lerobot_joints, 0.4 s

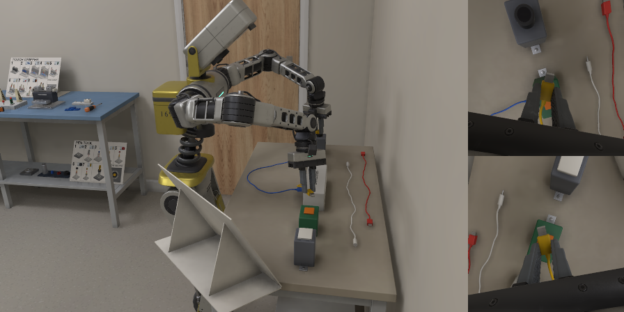R joints 109 43 -122 106 -94 79 -60, 451 -249 154, 10 -25 -96, -86 -51 5, 17. L joints 106 59 -116 104 -95 78 -74, 453 326 154, 9 15 -98, 88 -48 1, 17. Torso joints 456. Base. Camera 529 -1581 806, -22 90 -37, 98 22 -4
{"right_j1.pos": 109.3, "right_j2.pos": 43.2, "right_j3.pos": -121.8, "right_j4.pos": 106.4, "right_j5.pos": -93.9, "right_j6.pos": 78.7, "right_j7.pos": -59.7, "right_grip.pos": 15, "left_j1.pos": 105.6, "left_j2.pos": 59.2, "left_j3.pos": -115.8, "left_j4.pos": 104.0, "left_j5.pos": -95.2, "left_j6.pos": 78.4, "left_j7.pos": -73.8, "left_grip.pos": 15, "t1.pos": 456.2, "forward.pos": 0.0, "left.pos": 0.0, "turn_left.pos": 0.0}

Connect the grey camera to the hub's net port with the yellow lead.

{"right_j1.pos": 108.8, "right_j2.pos": 37.0, "right_j3.pos": -118.9, "right_j4.pos": 120.1, "right_j5.pos": -97.2, "right_j6.pos": 77.6, "right_j7.pos": -55.6, "right_grip.pos": 0, "left_j1.pos": 108.2, "left_j2.pos": 76.3, "left_j3.pos": -117.2, "left_j4.pos": 115.0, "left_j5.pos": -100.5, "left_j6.pos": 78.5, "left_j7.pos": -96.1, "left_grip.pos": 0, "t1.pos": 456.1, "forward.pos": 0.0, "left.pos": 0.0, "turn_left.pos": 0.0}
